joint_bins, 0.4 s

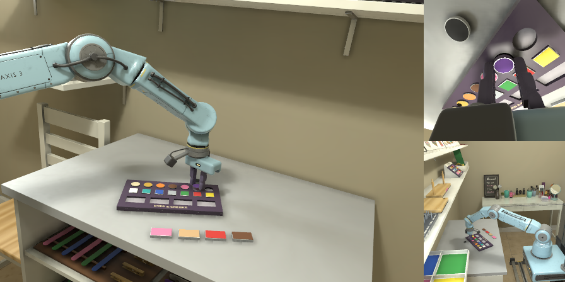R joints 26 69 -14 57 -3 66 -46, 635 -361 32, 0 0 -100, -20 -98 0, 24. Torso joints 530. Camera -145 -758 478, 86 39 -34, 45 -89 10

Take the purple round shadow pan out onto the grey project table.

113 122 127 134 128 129 140 1 128
